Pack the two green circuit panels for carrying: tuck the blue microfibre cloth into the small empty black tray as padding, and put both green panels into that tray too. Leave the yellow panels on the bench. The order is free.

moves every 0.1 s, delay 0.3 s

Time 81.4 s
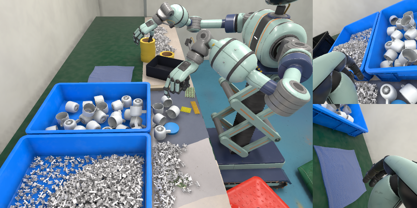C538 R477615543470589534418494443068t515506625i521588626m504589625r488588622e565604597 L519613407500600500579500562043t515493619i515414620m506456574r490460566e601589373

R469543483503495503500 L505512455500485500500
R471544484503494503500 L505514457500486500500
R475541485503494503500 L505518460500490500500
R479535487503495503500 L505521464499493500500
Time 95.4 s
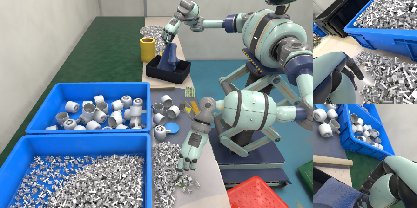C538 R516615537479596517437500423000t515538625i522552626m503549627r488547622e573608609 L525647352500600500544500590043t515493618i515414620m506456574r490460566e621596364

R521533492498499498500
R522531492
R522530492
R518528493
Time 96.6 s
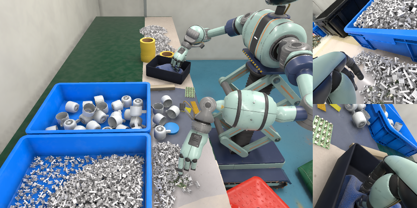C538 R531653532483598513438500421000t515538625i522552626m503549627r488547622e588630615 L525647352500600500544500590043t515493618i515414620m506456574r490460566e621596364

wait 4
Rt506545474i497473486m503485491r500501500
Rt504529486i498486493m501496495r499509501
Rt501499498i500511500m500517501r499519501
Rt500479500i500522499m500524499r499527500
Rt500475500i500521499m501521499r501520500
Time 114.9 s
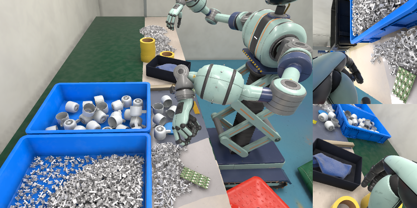C538 R529606588500600500432500427045t515516624i521577625m504577626r488577622e605603638 L530626361557574465560491579017t517475605i517431606m506455563r489457556e600589374

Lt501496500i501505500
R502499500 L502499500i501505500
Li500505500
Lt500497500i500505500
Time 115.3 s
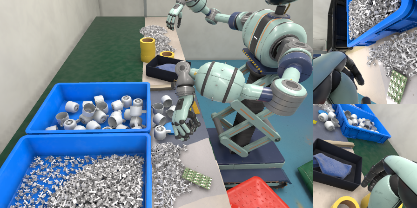C538 R530606588500600500432500427045t515516624i521577625m504577626r488577622e605603638 L530625366555576465564489576014t517474606i517434608m506457574r490459566e600589374

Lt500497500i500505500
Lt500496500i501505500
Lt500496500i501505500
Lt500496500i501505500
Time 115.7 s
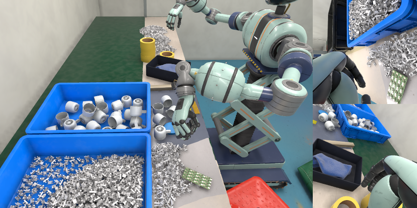C538 R530606587500600500432500427045t515516624i521577625m504577626r488577622e605603638 L530625366555576465564489576008t518471606i518440608m506457574r490459566e600589374

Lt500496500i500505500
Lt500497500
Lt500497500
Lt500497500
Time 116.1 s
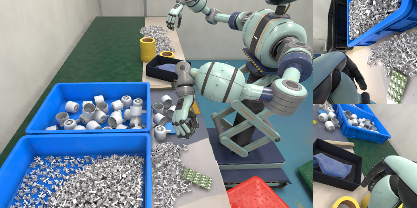C538 R530606587500600500432500427045t515516624i521577625m504577626r488577622e605603638 L530625366555576465564489576000t517466606i519446608m506457574r490459566e600589374

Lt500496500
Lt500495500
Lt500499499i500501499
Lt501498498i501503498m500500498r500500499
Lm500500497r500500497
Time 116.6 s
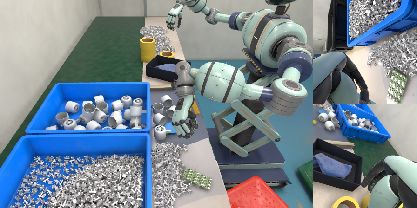C538 R530606587500600500432500427045t515516624i521577625m504577626r488577622e605603638 L530625366555576465564489576000t517461607i519449609m506457574r490459566e600589374

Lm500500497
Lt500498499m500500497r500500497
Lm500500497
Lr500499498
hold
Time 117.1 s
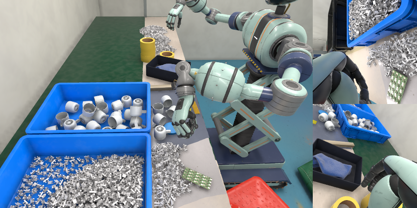C538 R530606587500600500432500427045t515516624i521577625m504577626r488577622e605603638 L530625366555576465564489576000t518460606i520449608m506456571r490459563e600589374

Lm500500499
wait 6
Lt500499499i500502499
hold
L503502498501499503500t500500501i500500499
L508509492502497510500t498509507i498489506m500500502r500501502
L512515486504495516500t496523511i497475509r500501504
L514517483505495518500t495529510i496469509m500500502r500501505
L514517484505495519500t498523506i497474506m500500505
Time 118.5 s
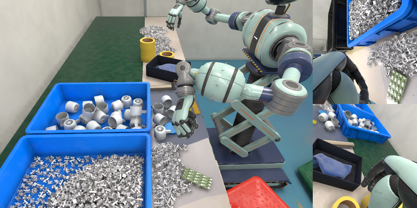C538 R530606587500600500432500427045t515516624i521577625m504577626r488577622e605603638 L530626366554577466564489576000t517461606i519449608m506456568r490458561e600589373

L514517485505494519500t500513502
L514517485505494519500i499495501
L513516485505494519500
L513517486505494519500
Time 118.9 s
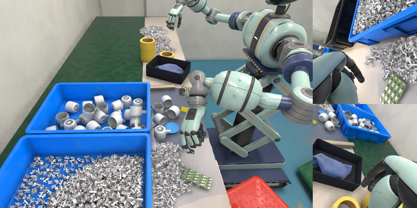C538 R530606587500600500432500427045t515516624i521577625m504577626r488577622e605603638 L534633360535590473560500580035t513488618i515419618m506457571r490460565e613592367

L513520486505495519500
L514525487505495519500t501500500
L514530488505494519500
L512528491505495516500
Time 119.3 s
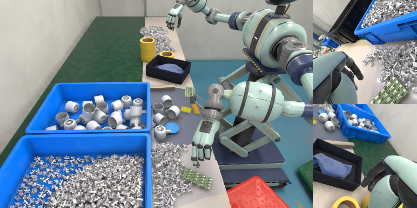C538 R530606587500600500432500427045t515516624i521577625m504577626r488577622e605603638 L538641354512598482551510585043t514493619i515414619m506456574r490460566e629593362

L507516496
hold
hold
hold
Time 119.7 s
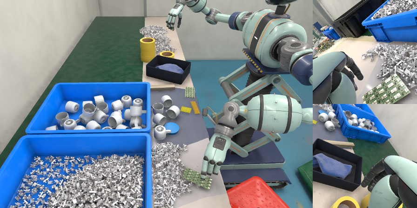C538 R530606587500600500432500427045t515516624i521577625m504577626r488577622e605603638 L542651350490599487542516589043t515493619i514414619m506456574r490460566e641592360

hold
hold
hold
hold
L493504501
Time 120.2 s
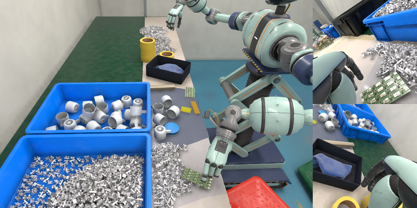C538 R530606587500600500432500427045t515516624i521577625m504577626r488577622e605603638 L542654349486598489541516590043t515493619i514414619m506456574r490460566e642592360

L485510502
L486513502
R501500500 L492513500
L497512499
L499511499
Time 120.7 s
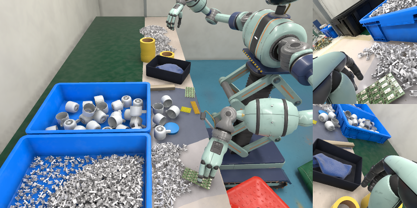C538 R530606587500600500432500427045t515516624i521577625m504577626r488577622e605603638 L538656350486598489541516590043t515493619i514414619m506456574r490460566e639594360

L500507499
hold
L501502500
hold
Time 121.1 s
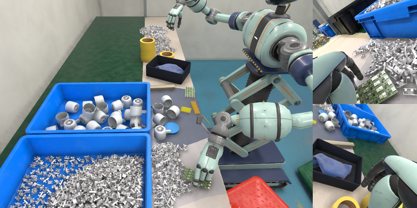C538 R530606587500600500432500427045t515516624i521577625m504577626r488577622e605603638 L536661349486598489541516590043t515493618i514414619m506456574r490460566e635595361

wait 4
L501504499t501499499i501501499
L500507499t501496494i501504494
L500509498t501495493i501505493
L500509498t500495493i500504493
Lt500495494i500504493
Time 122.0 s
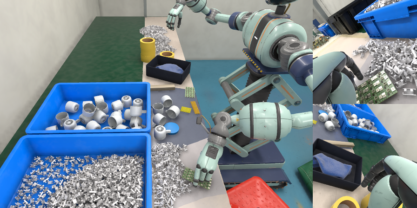C538 R530606588500600500432500427045t515516624i521577625m504577626r488577622e605603638 L536661349486598489541516590042t515493618i515414619m506456574r490460566e635596361

L501503500t501496495i501504495
Lt501496497i501504497
L501499500t500500501i500502500m500500499
L502494500t499498502i500505500m500500498r500500498
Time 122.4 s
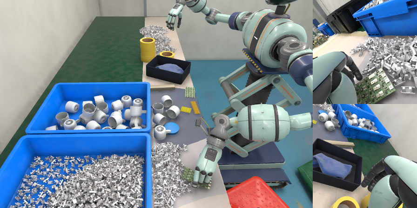C538 R530606587500600500432500427045t515516624i521577625m504577626r488577622e605603638 L536664349486598489541516590033t515486609i515420610m506456574r490460566e634596361

L502489500t499495501i501508499m500500497r500500497
L501486500m500500497
L501484500t501492497i501506498m500500497r500500497
L501480500m500500497r500500497
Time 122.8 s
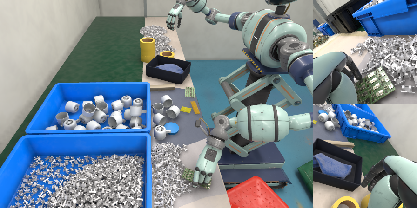C538 R530606587500600500432500427045t515516624i521577625m504577626r488577622e605603638 L536664349486598489541516590031t516485609i516422608m506456574r490460566e634596361

L501479500m500500497
L501485500m500500497r500500497
hold
Lm500500497r500499497
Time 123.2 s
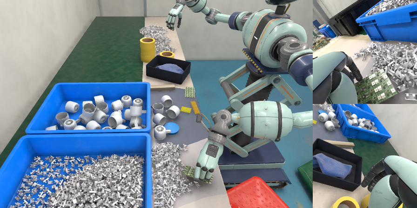C538 R530606587500600500432500427045t515516624i521577625m504577626r488577622e605603638 L536657349486598488541516590029t515484609i516424608m506456570r490459562e636595361

hold
L501496502500501500500
L500478510500504500500m500499498r499499499
L498459520501506500500
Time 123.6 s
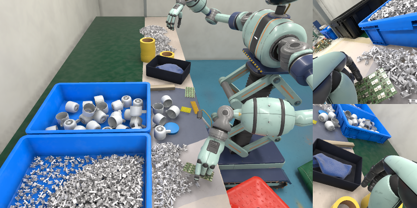C538 R530606587500600500432500427045t515516624i521577625m504577626r488577622e605603638 L536654349486598489541516590029t516484608i516424608m506456566r490459558e636594361

L497451528501506500500
L497453533500506500500m500499499r500499499
Re490503495 L496464540500506499500e476498504
L496475545501507499500
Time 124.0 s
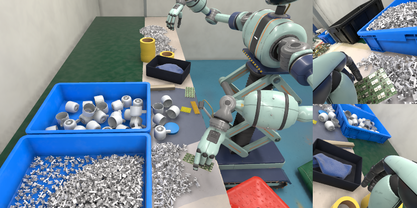C538 R530606587500600500432500427045t515516624i521577625m504577626r488577622e605603638 L535646353485598490545516588030t516484608i516424608m506455564r490458557e637593360

L496485542501511499500
L497495539501514498500
L496499542501515498500
L495500551502514499500
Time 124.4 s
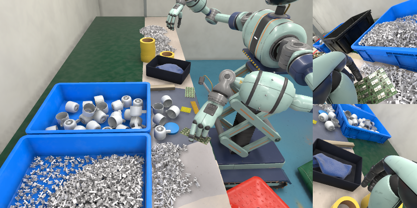C538 R530606587500600500432500427045t515516624i521577625m504577626r488577622e605603638 L533629371485599492554515583030t516484608i516424608m506455563r490457556e633591361

L494499556502513499500
L494499557501513499500
L494499556501513499500e461503513
L494499556501513498500e458501516
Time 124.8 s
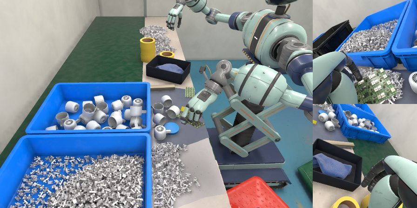C538 R530606587500600500432500427045t515516624i521577625m504577626r488577622e605603638 L530629391486599497570513570030t516484608i516424608m506455563r490457556e627592362

L494499556501512498500
L494499557502513499500
L494498557502513499500
L495499555501513499500
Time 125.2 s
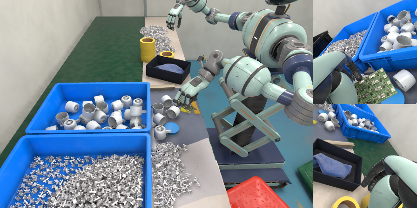C538 R530606587500600500432500427045t515516624i521577625m504577626r488577622e605603638 L527629414488599500582510556030t516484608i516424608m506455563r490457556e614592366

L495499556501513499500
L494499556502512499500e462502530
L494499556502512499500e463501533
L494499557501513499500e464503536
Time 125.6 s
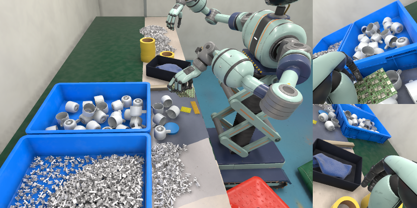C538 R530606587500600500432500427045t515516624i521577625m504577626r488577622e605603638 L524629438490599504591508540030t516484608i516424608m506455563r490457556e599594374

Re489505494 L494500556501513499500e467504537
L494498557502513499500e469501538
L495500557501513499500
L494498557501513499500
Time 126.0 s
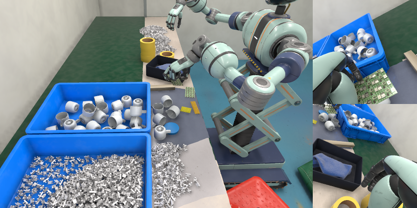C538 R530606587500600500432500427045t515516624i521577625m504577626r488577622e606603638 L521629459493600506597506525030t516484608i516424608m506455563r490457556e584594387

L494498557502513499500
L494499556502512499500
L494499556502512500500e481502545
L494499557502513500500e484501544
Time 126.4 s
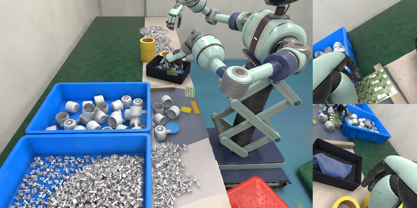C538 R530606587500600500432500427045t515516624i521577625m504577626r488577622e605604638 L517629485497600509600503504030t516484608i516424608m506455563r490457556e572594402

L494499557501513499500e486502547
L495500557501513499500e488502549
L494499557502512500500
L494499554502512500500
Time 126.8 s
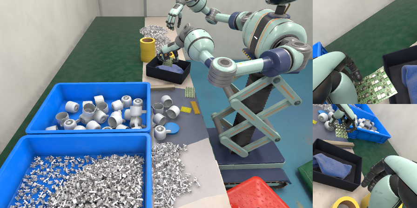C538 R530606587500600500432500427045t515516624i521577625m504577626r488577622e605603638 L513629509500599511599502486030t516484608i516424608m506455563r490457556e564593419

L495500547502513499500
L496504539502512499500
L497517530501508500500
L498531523e502517526
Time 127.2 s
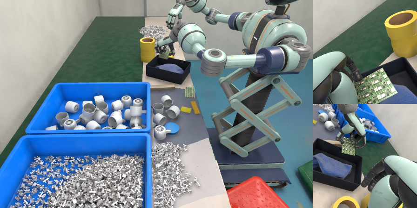C538 R530606587500600500432500427045t515516624i521577625m504577626r488577622e605603638 L511629530503599512596500471030t516484608i516424608m506455563r490457556e560593439

L500542513e503523516
L501543505e504525506
L502537499
L502526499
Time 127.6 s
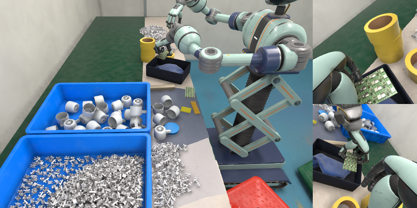C538 R530606587500600500432500427045t515516624i521577625m504577626r488577622e605603638 L509638545506599512591499459030t516484608i516424608m506455563r490457556e560597451

L502520499
L502518500
L502512499
hold
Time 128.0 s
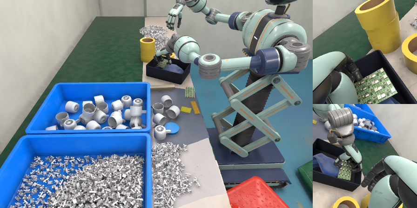C538 R530606587500600500432500427045t515516624i521577625m504577626r488577622e605603638 L509653545506599512591500459030t516484608i516424608m506455563r490457556e561605452

hold
hold
hold
hold
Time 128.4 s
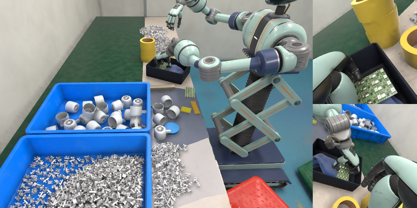C538 R530606587500600500432500427045t515516624i521577625m504577626r488577622e605603638 L509657545506599512591500459030t516484608i516424608m506455563r490457556e562608452

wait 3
Lt501494499i501505500m500501501r500500501
Lt500498504i499500506m500501504r500502504
Lt500504508i499493510m500500506r500502508
Lt499507509i499491510m500502508r500500507
Lt499508506i500491506m500501508r500501506
